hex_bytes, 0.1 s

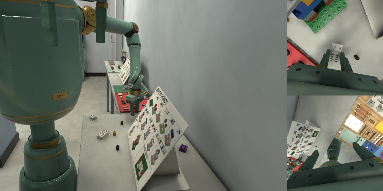R -129 39 429, 0 100 0, -56 0 -83, 110. L -26 514 1110, 0 100 0, -63 0 -78, 31. Base. Camera 567, 2 34 94, 100 -6 0

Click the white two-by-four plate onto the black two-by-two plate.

8008008008008008000008137F27BC7FC7FD836CF4800800800
